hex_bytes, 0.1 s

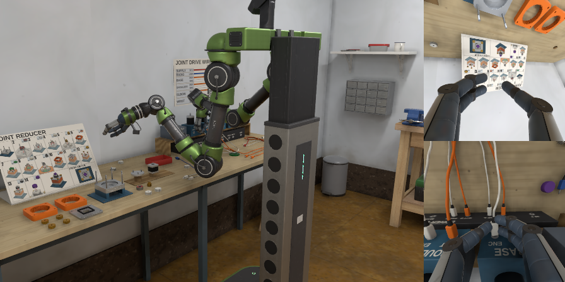R -63 494 2323, -5 100 4, -62 0 -78, 5, tips 0 -12 144, 12 9 146, -12 12 147. L -445 350 1602, -78 60 18, -38 -23 -90, 24, tips 0 21 145, 12 -20 147, -12 -20 146. Base. Camera 1443, 0 24 97, 100 0 0

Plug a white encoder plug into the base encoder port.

7E68007FD800800800FFF800800800800800800800800800800800800800800800CDC800800800800800800800800800800800800
